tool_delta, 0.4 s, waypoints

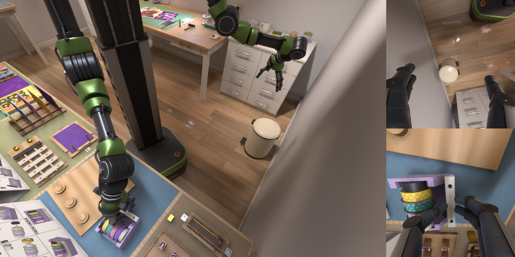R -225 701 190, 4 100 2, 41 -4 91, 11, tips 0 -14 145, 12 15 146, -12 13 147. L 448 593 867, 0 100 0, -59 0 81, 126, tips 0 75 145, 12 -74 147, -12 -74 147. Base. Camera 761, 2 76 65, 100 -3 0

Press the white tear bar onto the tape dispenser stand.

R500500504501499501489t500510496i500493498m500490497 L500500500500500500500 B500500500
